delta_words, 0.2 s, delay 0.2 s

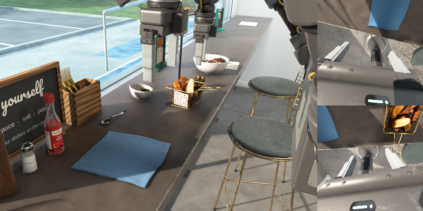R 149 256 955, -2 100 -3, 27 4 96, 81. L 11 177 579, 0 100 0, 40 0 92, 110. Camera 494, 1 42 91, 100 -3 0

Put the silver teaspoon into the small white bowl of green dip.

R left 94 down 42 away 11 tipnear 4 ccw 22 tipleft 5 close 49 L left 2 away 1 tipaway 0
